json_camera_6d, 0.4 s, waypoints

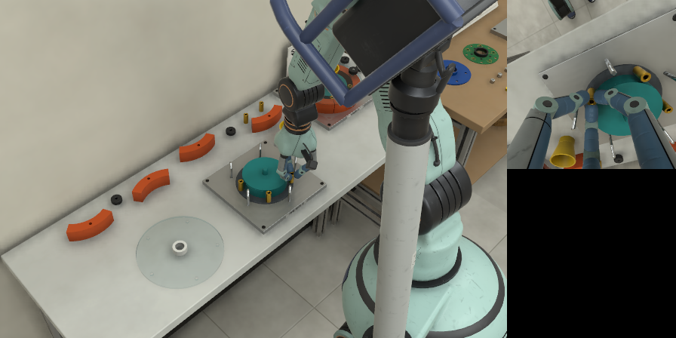R 91 8 1427, -3 68 73, -98 -15 11, 8, tips 0 -12 146, 11 6 146, -11 6 147. Base. Camera 1932, 1 -69 -72
{"arm": {"position": [0.091, 0.008, 1.427], "rotation": [-0.184, 0.717, -0.672, -0.983, -0.152, 0.106], "gripper": 0.008, "thumb": [0.000, -0.012, 0.146], "index": [0.011, 0.006, 0.146], "middle": [-0.011, 0.006, 0.147]}, "base": [0.000, 0.000, 0.000]}

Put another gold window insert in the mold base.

{"arm": {"position": [0.091, 0.010, 1.430], "rotation": [-0.183, 0.718, -0.672, -0.983, -0.152, 0.106], "gripper": 0.000, "thumb": [0.000, -0.006, 0.144], "index": [0.003, 0.003, 0.143], "middle": [-0.001, 0.001, 0.142]}, "base": [0.000, 0.000, 0.000]}
